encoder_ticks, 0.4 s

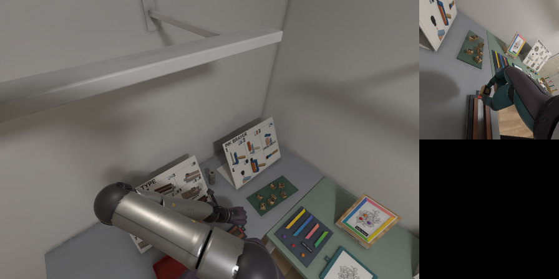R joints -41 84 -38 126 50 4 74, 296 -163 101, -2 -13 -99, -17 -98 13, 12, tips 15 29 124, 15 66 125, 7 45 63, -10 42 56, -22 42 51. Torso joints 881. Base. Camera 17 119 971, 65 -32 -69, -44 -90 0
1585,2999,1611,3478,2618,2091,2895,12,15,29,124,15,66,125,7,45,63,-10,42,56,-22,42,51,881,0,0,2048

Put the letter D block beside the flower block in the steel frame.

1442,3087,1502,3365,2627,2596,3242,0,16,41,121,17,53,122,7,45,63,-11,42,56,-21,42,50,881,0,0,2048
